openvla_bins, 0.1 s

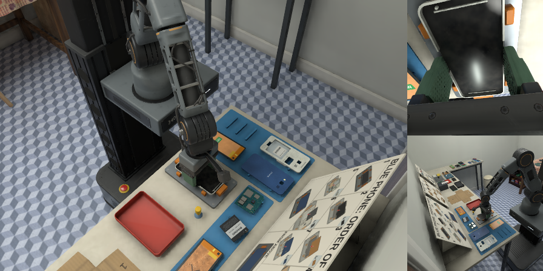R -12 97 978, 1 63 78, -65 59 -47, 68. Camera 851, -1 -63 -78

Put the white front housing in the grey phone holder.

128 127 127 128 128 128 221
